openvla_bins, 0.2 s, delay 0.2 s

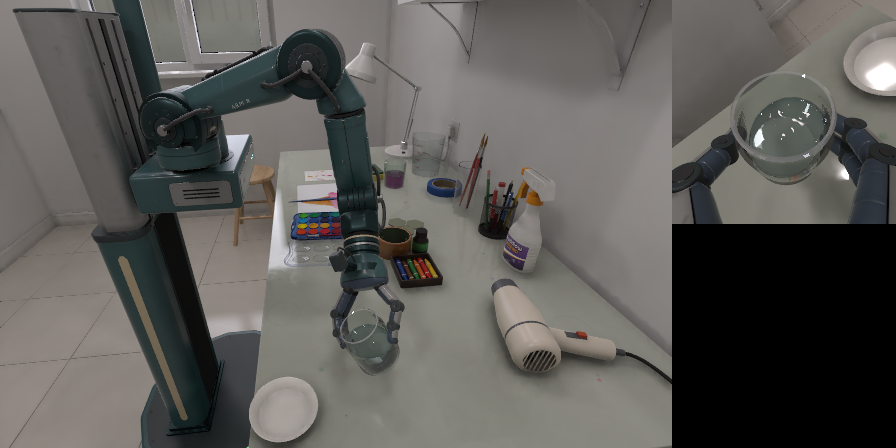R 49 170 519, 5 92 -38, -87 23 44, 60, tips 0 -37 122, 10 37 123, -10 37 123. Camera 495, -2 -87 -49

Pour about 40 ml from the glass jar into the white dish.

112 136 117 136 153 124 108 128 128 128 128 128 128 128 128 128
